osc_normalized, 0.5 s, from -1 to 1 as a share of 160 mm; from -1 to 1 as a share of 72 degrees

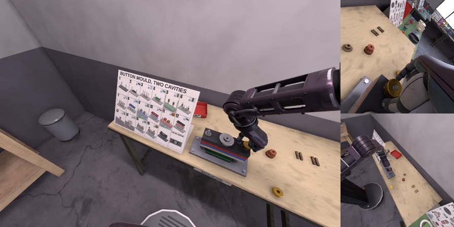R 459 -125 148, 0 0 -100, 1 -100 0, 26, tips 15 13 105, 12 66 105, 5 37 56, -9 35 49, -18 34 45. Base. Camera 124 33 563, 63 30 -72, 43 -90 0

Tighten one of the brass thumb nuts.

[0.004, -0.003, 0.004, 0.001, 0.002, 0.284, 0.34, -0.009, 0.002, 0.000, 0.006, -0.001, 0.000, 0.000, 0.000, 0.021, 0.004, -0.001, 0.030, -0.001, -0.006, 0.015, 0.000, 0.000, 0.000]
